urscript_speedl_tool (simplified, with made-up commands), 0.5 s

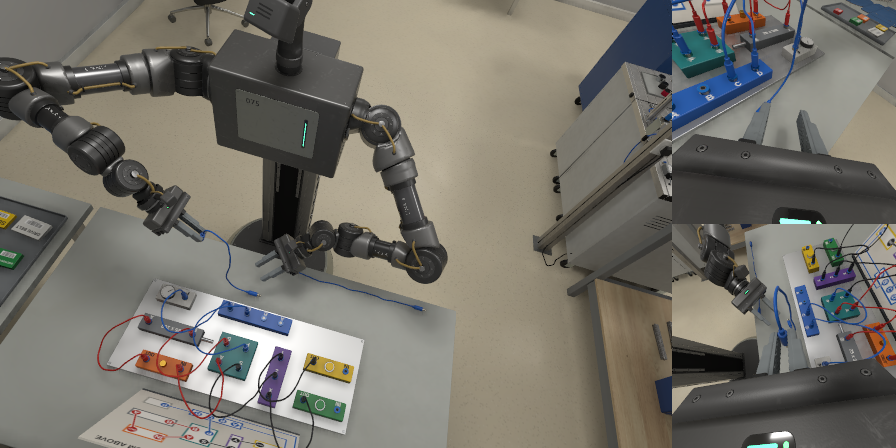R -202 893 518, 69 69 -20, -27 -1 -96, 12. L -46 1096 529, -79 51 -36, -41 0 91, 39. Base. Camera 1986, 13 83 54, 99 -16 0

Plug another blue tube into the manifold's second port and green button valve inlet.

right: speedl(in_tool([0.150, -0.002, -0.030, 0.01, 0.39, 0.01]), a=5)
right: rq_move(254)
left: speedl(in_tool([0.000, 0.000, 0.000, 0.00, 0.00, 0.00]), a=5)
left: rq_move(166)
set_base([0.000, 0.000, 0.000])
